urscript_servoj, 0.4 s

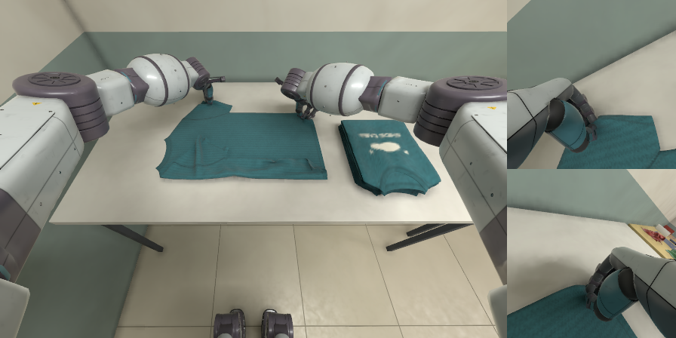R joints 99 28 -101 68 -133 81 -70, 898 -239 819, 1 -2 -100, 53 -85 2, 1, tips 23 54 147, 29 72 151, 6 79 152. L joints 100 24 -101 49 59 -44 57, 1007 223 820, 2 0 -100, -98 -20 -2, 3, tips 24 -53 147, 30 -73 151, 6 -80 152. Torso joints 486. Base. Head 0 56. Camera 183 0 1438, 56 0 -83, 0 -100 0
servoj([1.7362, 0.4816, -1.7574, 1.1913, -2.3182, 1.4148, -1.2157]) # right
rq_move(253) # right
set_thumb([0.023, 0.054, 0.147]) # right
set_index([0.029, 0.072, 0.151]) # right
set_middle([0.006, 0.079, 0.152]) # right
servoj([1.7422, 0.4161, -1.7691, 0.8611, 1.0297, -0.7605, 0.9932]) # left
rq_move(249) # left
set_thumb([0.024, -0.053, 0.147]) # left
set_index([0.030, -0.073, 0.151]) # left
set_middle([0.006, -0.080, 0.152]) # left
set_torso([0.486])
set_base([0.000, 0.000, 0.0000])
set_head([0.0016, 0.9807])

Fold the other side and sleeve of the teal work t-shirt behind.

servoj([1.7350, 0.4793, -1.7579, 1.1963, -2.3190, 1.4188, -1.2098]) # right
rq_move(250) # right
set_thumb([0.022, 0.051, 0.149]) # right
set_index([0.029, 0.071, 0.152]) # right
set_middle([0.006, 0.075, 0.153]) # right
servoj([1.7433, 0.4252, -1.7704, 0.8835, 1.0182, -0.7667, 1.0100]) # left
rq_move(255) # left
set_thumb([0.022, -0.053, 0.149]) # left
set_index([0.029, -0.070, 0.151]) # left
set_middle([0.006, -0.075, 0.153]) # left
set_head([0.0037, 0.9792])
